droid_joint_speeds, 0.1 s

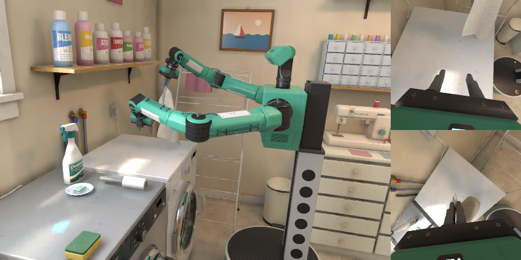R joints 102 14 -71 69 -105 102 91, 733 -58 375, 37 -1 -93, -60 -77 -23, 4. L joints 85 41 -77 72 111 -75 -62, 736 213 178, 9 -57 -82, -100 -3 -9, 53. Torso joints 615. Camera 148 1584 603, 22 -94 -27, -97 -24 4

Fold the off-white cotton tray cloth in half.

[0.01, 0.07, -0.05, 0.24, 0.01, -0.01, -0.50, 0.94, -0.33, 0.13, 0.15, 0.05, 0.36, 0.19, -0.29, 0.45, 0.047]
